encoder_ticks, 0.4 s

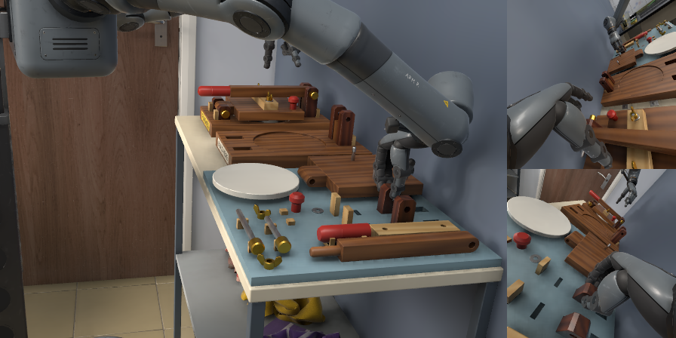R joints 66 75 -102 61 -20 63 69, 566 -379 863, 0 3 -100, 19 98 3, 20, tips 17 27 124, 25 63 125, 6 64 125, -13 40 66. L joints 41 52 -21 84 96 -72 -46, 651 234 979, 8 -19 -98, -39 90 -21, 71, tips 17 13 122, 29 -106 124, 6 -44 75, -13 -40 67. Torso joints 653. Base. Camera -91 -1167 1246, 41 85 -34, 91 -41 6
2798,2900,884,2745,1818,2762,2834,20,17,27,124,25,63,125,6,64,125,-13,40,66,2519,2641,1807,2999,3144,1224,1526,71,17,13,122,29,-106,124,6,-44,75,-13,-40,67,653,0,0,2048

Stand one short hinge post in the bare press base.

2798,2899,884,2745,1819,2762,2834,3,18,43,119,24,56,122,6,58,122,-13,40,63,2519,2641,1806,2999,3144,1224,1526,71,17,13,122,29,-106,124,6,-44,75,-13,-40,67,652,0,0,2048
